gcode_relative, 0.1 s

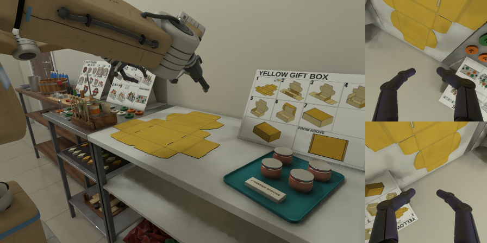R 683 -113 1030, 73 21 -65, 19 85 49, 44, tips 0 -31 146, 0 30 147. L 681 243 1029, 73 -21 -65, -19 85 -49, 44, tips 0 31 146, 0 -30 147. Base. Camera 4 -608 1178, 71 62 -33, 65 -76 -3

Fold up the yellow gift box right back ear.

T1 G91 G1 X0.1 Y-0.1 Z-9.0 A0.0 B0.0 C0.0 S44.7
T2 G91 G1 X-0.3 Y0.0 Z-9.3 A0.0 B0.0 C0.0 S44.6
